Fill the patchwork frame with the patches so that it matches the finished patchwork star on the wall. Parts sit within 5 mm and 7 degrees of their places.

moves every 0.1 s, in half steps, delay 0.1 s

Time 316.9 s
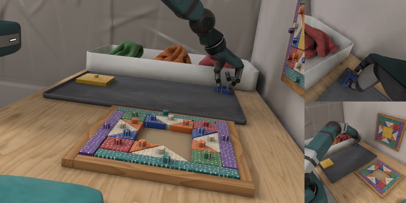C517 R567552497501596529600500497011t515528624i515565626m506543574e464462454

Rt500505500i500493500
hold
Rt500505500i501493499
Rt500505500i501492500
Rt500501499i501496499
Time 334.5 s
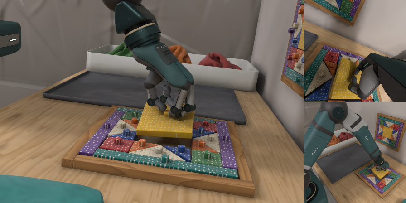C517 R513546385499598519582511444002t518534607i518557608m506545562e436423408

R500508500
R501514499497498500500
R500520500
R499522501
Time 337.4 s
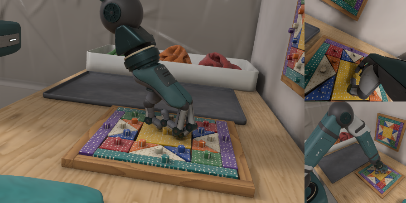C517 R513556386499598518583511446009t518529607i517565608m506543572e442428406

R500474500m500501501
R496444502499496501500t499494500i499506500
R482412505492484506500t498485505i498517505
R465394512485470511500t498483512i497523516
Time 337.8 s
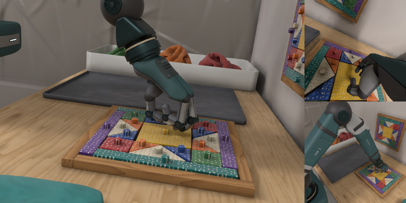C517 R513550386498598517584511447011t517528606i517566608m506544574e439425408

R446384521478458512500t499482515i499517514
R436386529477452514500
R443406524481458512500
R461436513485468511500t500499501
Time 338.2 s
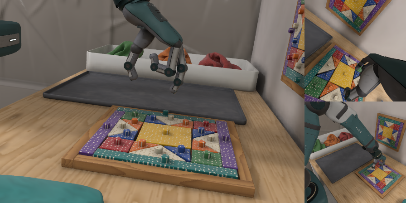C517 R505531388490599504593511465043t516508621i515589623m506544574e420412415

R479468505t500499500
R493488502497494503500
hold
hold
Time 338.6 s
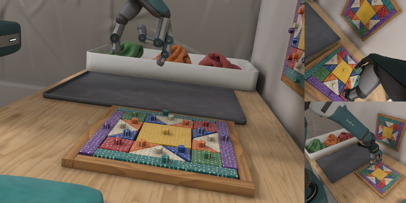C517 R497519391485599493597513482046t516505623i515589624m506544574e411408419

hold
hold
hold
hold
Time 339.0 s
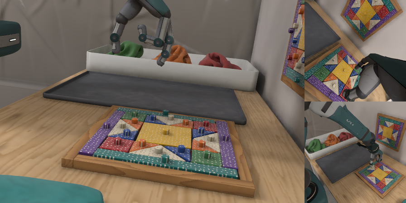C517 R497519391485599493597514482047t516504623i515589624m506544574e411408419

hold
hold
hold
hold
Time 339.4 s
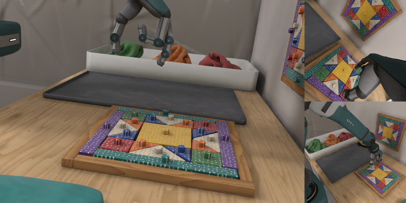C517 R497519391485599493597514482047t516504623i515589624m506544574e411408419

done
